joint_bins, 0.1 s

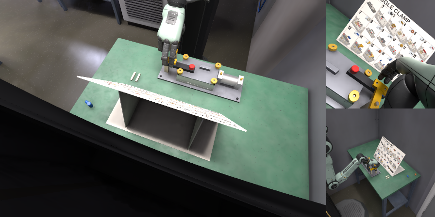R joints 0 -12 134 0 -84 1, 468 15 916, 2 0 -100, 100 -2 2, 84, tips 20 5 149, 31 108 150, 8 108 150, -13 48 79. Torso joints 684. Base. Camera 914 135 1405, -37 -14 -92, -33 94 -1

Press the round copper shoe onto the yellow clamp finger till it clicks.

128 129 129 128 126 128 190 128 128 128 128 128 128 128 128 128 128 128 128 128 128 128 128
